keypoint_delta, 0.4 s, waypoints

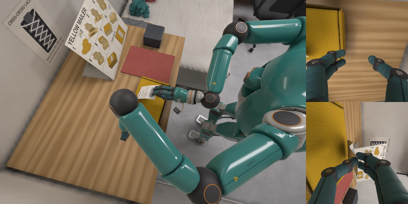R 40 583 260, -90 35 27, -33 -94 10, 0, tips 0 -6 144, 12 5 147, -12 5 146. L -66 573 100, -3 100 -9, -29 -10 -95, 50, tips 0 34 145, 12 -33 147, -12 -33 146. Base. Camera 741, 5 94 34, 100 -5 0

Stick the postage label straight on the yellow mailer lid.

R509532495509515499506516500t500513494i500484491m500486493 L500500500498500495501501504t500500500i500500501m500500500 B500500500
